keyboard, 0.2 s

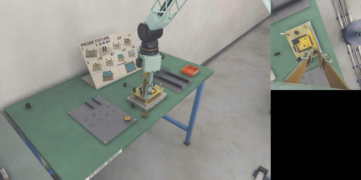R 67 612 849, 0 100 0, 30 0 -95, 24. Base. Camera 710, 1 57 82, 100 -1 0

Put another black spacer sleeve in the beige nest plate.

> a1 r20
